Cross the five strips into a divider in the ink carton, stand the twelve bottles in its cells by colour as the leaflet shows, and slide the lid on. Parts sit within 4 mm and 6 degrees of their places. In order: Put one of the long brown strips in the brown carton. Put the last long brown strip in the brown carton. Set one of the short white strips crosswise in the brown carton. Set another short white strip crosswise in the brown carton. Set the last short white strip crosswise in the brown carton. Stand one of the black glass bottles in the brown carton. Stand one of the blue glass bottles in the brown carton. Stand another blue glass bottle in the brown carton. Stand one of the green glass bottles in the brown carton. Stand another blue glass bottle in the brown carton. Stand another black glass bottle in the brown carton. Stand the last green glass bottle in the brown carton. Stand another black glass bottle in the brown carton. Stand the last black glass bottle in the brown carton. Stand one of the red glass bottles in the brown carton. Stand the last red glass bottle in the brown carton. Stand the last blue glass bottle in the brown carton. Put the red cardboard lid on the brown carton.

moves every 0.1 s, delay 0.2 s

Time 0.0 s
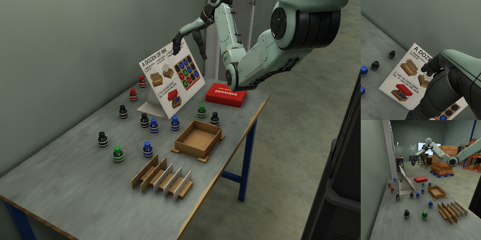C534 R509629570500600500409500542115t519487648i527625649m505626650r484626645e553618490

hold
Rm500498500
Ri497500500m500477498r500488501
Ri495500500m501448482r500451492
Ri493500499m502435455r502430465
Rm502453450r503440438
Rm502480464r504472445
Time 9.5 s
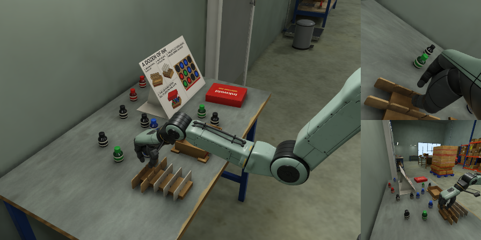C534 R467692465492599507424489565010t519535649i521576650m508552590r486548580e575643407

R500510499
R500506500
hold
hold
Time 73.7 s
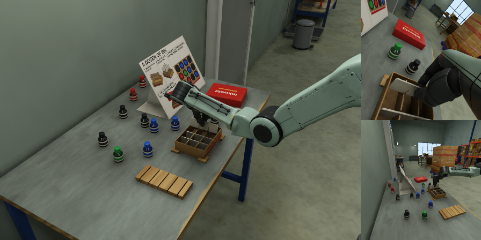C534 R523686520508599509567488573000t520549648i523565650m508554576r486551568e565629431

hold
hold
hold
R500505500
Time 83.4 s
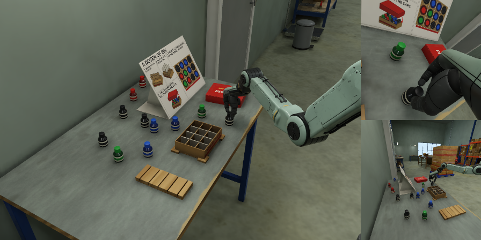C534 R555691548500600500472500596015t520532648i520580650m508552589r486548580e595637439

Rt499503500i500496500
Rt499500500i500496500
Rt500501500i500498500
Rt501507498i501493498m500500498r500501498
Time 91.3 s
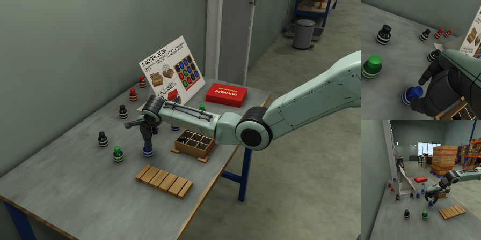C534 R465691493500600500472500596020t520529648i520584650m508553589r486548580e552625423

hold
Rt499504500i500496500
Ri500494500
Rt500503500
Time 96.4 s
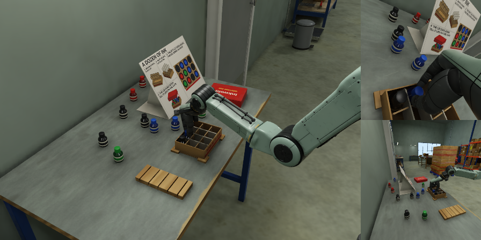C534 R506691512499600501472499596011t519534648i521574650m508554576r486551567e579640422

Rt500495500i499505500m500500501r500500501
R500498500t500494500i499510499m500500502r500498506
R500490499i499509499m500499509
R500481498500499500500t500498500i499507500m500499506r500499506
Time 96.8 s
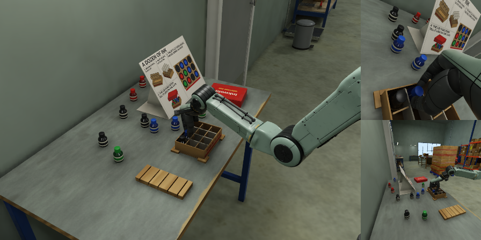C534 R506691512499600501472499596015t519531648i521577650m508554576r486551568e579640422

R502479490500497500500t500501500i499501500m500500507r500499507
R506482481499495499500i500499500m499500506
R509487470499492499500m499500506r500499504
R510491460500490500500m500500503
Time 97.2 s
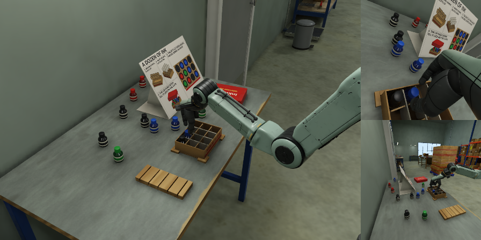C534 R507683509499600501469499595021t519528648i520585650m508553584r486549577e580641421

R512495455500490500500m500500502r500500501
R513496454499490499500
R512497458499490499500
R509498464499491500500
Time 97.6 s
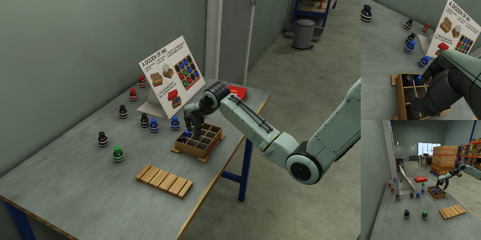C534 R511679491499600501456498590020t519529648i520584650m508552589r486548579e589646411

R507502473
R505505482499497499500
R502504491
R500501498499500500500
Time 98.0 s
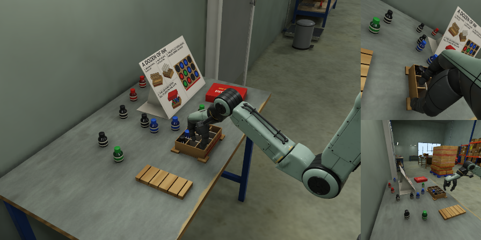C534 R515679477499600501447499585020t519529648i520584650m508552589r486548580e597650401

hold
hold
hold
R500495500e500495500
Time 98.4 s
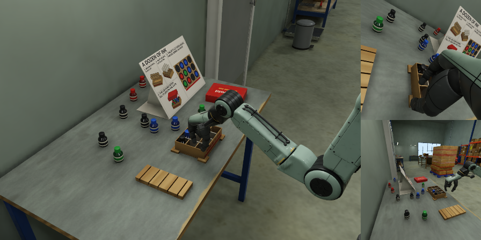C534 R516680475500600500447500585020t519529648i520584650m508552589r486548580e599650400

R500487500e500487500
R500480500e500481500
R500476500e499479501
R500475500e499479501
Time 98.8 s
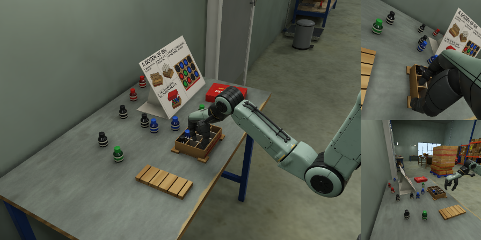C534 R516676475500600500447500585020t519529648i520584650m508552589r486548580e598647400

R500479500e500480500
R500486500e502481499
Re502489499
hold
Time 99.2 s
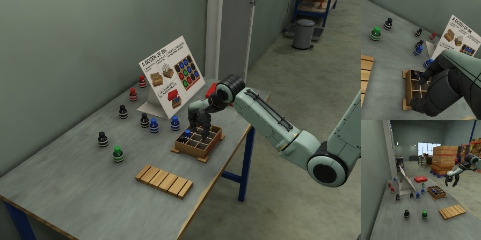C534 R516666475500600500447500585020t519529648i520584650m508552589r486548580e598638400

hold
R500499500
hold
hold
B504500499
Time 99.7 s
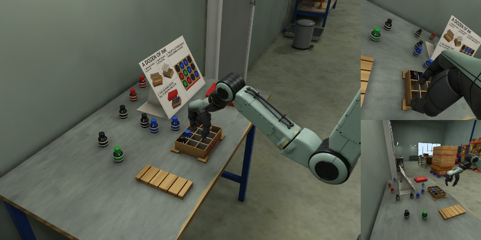C534 R516665475500600500447500585020t519529648i520584650m508552589r486548580e598635400

B511500498
B519500497
B526500495
B532500494
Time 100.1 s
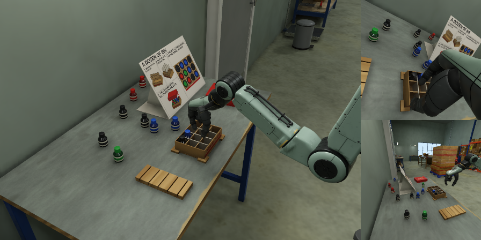C534 R515665478500600501447499585020t519529648i520584650m508552589r486548580e598635402

B538500493
B543500492
B548499490
B553499489
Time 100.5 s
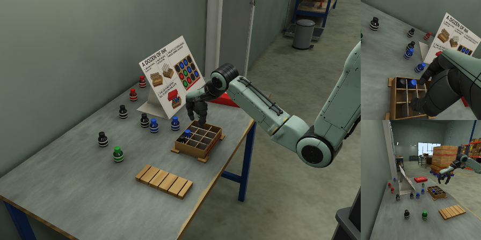C534 R513665495500600500448500586020t519529648i520584650m508552589r486548580e595635416

B557499491
B559500491
B561499489
B562499487
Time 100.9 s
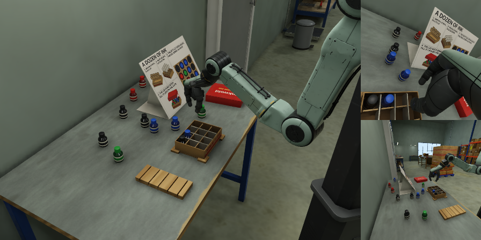C534 R512665522500600500451500587020t519529648i520584650m508552589r486548580e591635439

B562499489
B562499490
B560499490
B557500490
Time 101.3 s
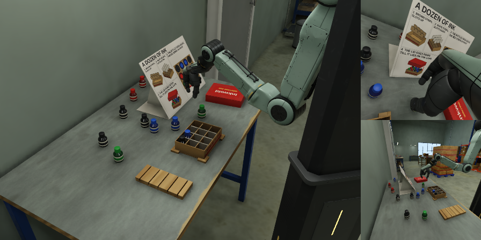C534 R511665553500600500455500589020t519529648i520584650m508552589r486548580e587635467

B554500491
B550500490
B545500490
B540500491
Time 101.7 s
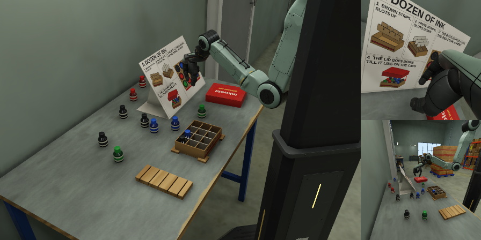C534 R510665581500600500457500590020t519529648i520584650m508552589r486548580e584635493

B535500493
B528500495
B520500496
B513500497
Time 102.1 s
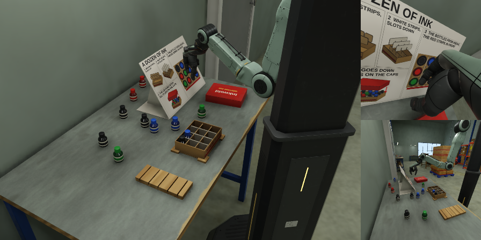C534 R511665600500600500459500591020t519529648i520584650m508552589r486548580e582635511

B507500498
hold
hold
hold
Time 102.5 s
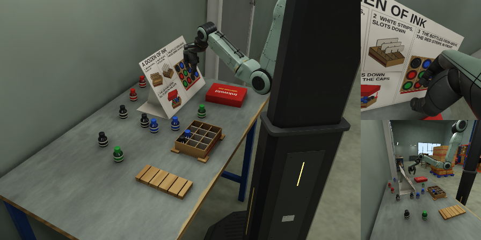C534 R512665605500600500460500592020t519529648i520584650m508552589r486548580e582635518

hold
hold
R498499493
R496499483
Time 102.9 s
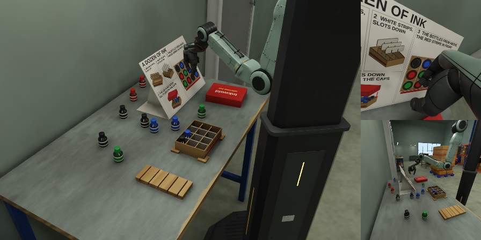C534 R512665605500600500460500592020t519529648i520584650m508552589r486548580e582635518

R493503473500501500500
R491508465500502500500
R488512458500502500500
R487514455500503500500
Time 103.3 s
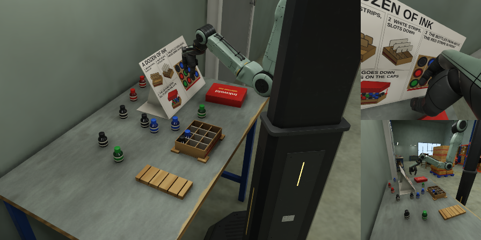C534 R509666596500600500461499592020t519529648i520584650m508552589r486548580e584636514

R488514454499503500500
R488514454499503500500
R487515453499503500500
R487515453499502500500
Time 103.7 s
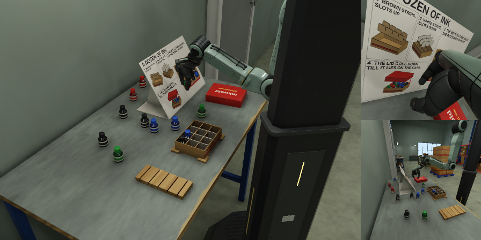C534 R503672576500600501465499594020t519529648i520584650m508552589r486548580e589637507

R487515454499502500500
R487515454499503500500
R488514457499503500500
R489513463
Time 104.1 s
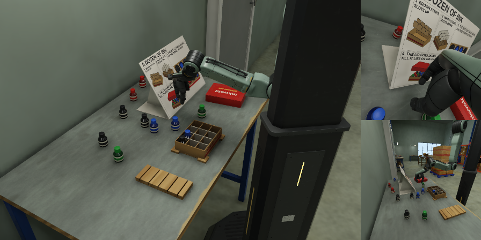C534 R498679555500600501470499595020t519529648i520584650m508552589r486548580e593637505

R492513472498501500500
R495512482
R497506492
hold
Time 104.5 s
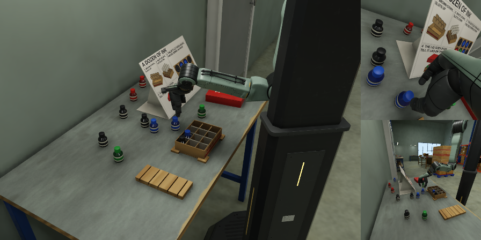C534 R493684540500600501473499596020t519529648i520584650m508552589r486548580e592637505

R500500500
R500500500
R500501500
R499505500
R499511501
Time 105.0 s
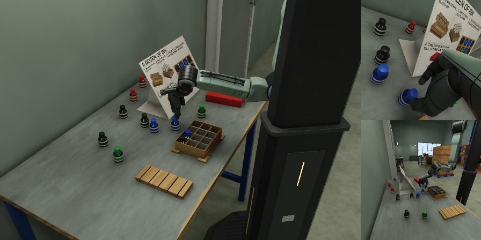C534 R493686539500600500472500596020t519529648i520584650m508552589r486548580e591637505

R499513501
R500512500
R500507500
hold
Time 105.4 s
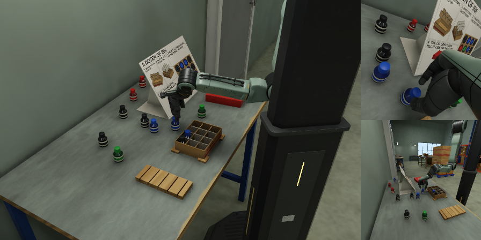C534 R492690539500600500472500596020t519529648i520584650m508552589r486548580e591637505

hold
hold
R500501500t500503500i500498500
Rt500504500i500496500
Rt500504500
